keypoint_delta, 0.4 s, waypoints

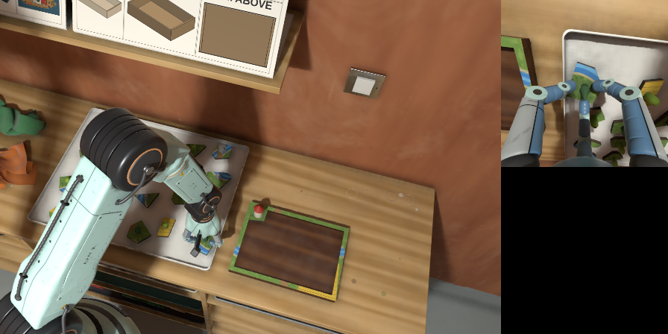R -75 1164 480, 0 100 0, -77 0 63, 30, tips 0 -23 146, 20 11 146, -20 11 146. Base. Camera 1200, 4 85 52, 100 -4 0

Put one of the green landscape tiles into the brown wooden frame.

R500500500490500508510500492t500507500i494497500m506497500 B500500500
